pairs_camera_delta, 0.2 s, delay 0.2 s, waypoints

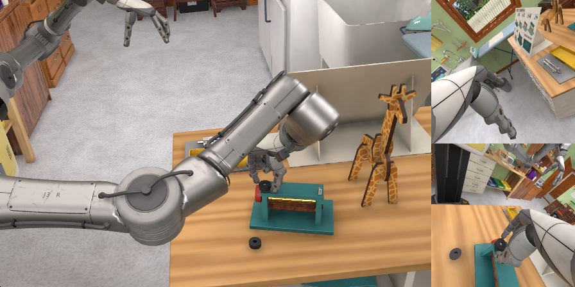R 111 89 1022, 6 83 55, -68 -37 63, 21, tips 14 25 134, 16 77 135, 7 47 80, -11 43 71. L -214 -316 1403, 8 83 55, -98 16 -10, 104, tips 9 10 133, 25 -112 135, 6 -113 135, -11 -113 131. Camera 758, -8 -83 -55

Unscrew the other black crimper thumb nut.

R: position x=+0 y=+0 z=-1 rotation rx=+1.8 ry=+23.6 rz=+15.7 grip=-1 thumb thumb_x=+0 thumb_y=+0 thumb_z=+0 index index_x=+1 index_y=-2 index_z=+0 middle middle_x=+0 middle_y=-1 middle_z=-1 ring ring_x=+0 ring_y=+0 ring_z=-1 | L: position x=+0 y=-1 z=-1 rotation rx=+0.1 ry=+0.0 rz=-0.1
